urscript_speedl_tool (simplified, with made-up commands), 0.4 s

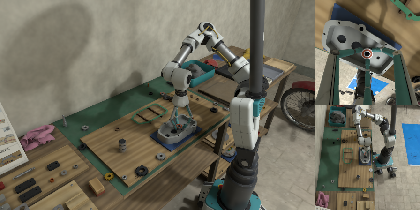R 141 818 1013, 3 100 0, 71 -2 70, 33, tips 0 -23 198, 19 11 198, -20 12 199. Base. Camera 872, 2 56 83, 100 -3 0

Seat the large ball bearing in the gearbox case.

speedl(in_tool([0.000, 0.001, 0.003, 0.00, 0.00, 0.00]), a=5)
rq_move(228)
set_thumb([-0.001, -0.001, 0.002])
set_index([0.001, -0.003, 0.002])
set_middle([0.000, 0.000, 0.000])
set_base([0.000, 0.000, 0.000])
